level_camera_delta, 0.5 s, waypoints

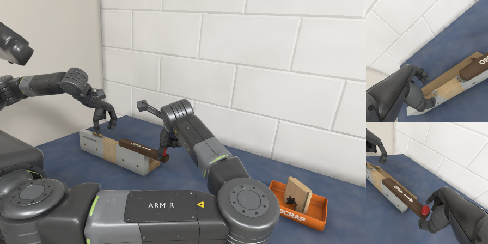R -39 375 721, -26 95 15, 24 -9 97, 30, tips 15 16 125, 15 78 126, 6 43 74, -10 40 66, -21 39 60. L -278 378 880, 0 100 0, -50 0 -86, 46, tips 15 -16 124, 24 -77 125, 6 -77 125, -10 -40 66, -21 -39 59. Base. Camera 498, 2 35 94, 100 -7 0

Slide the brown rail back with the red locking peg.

R499500501500500500499i500500500m500500500r500500499l500500500 L448514556500500500501t500500500i500501500m500500500r500499499l500500500 B500500500
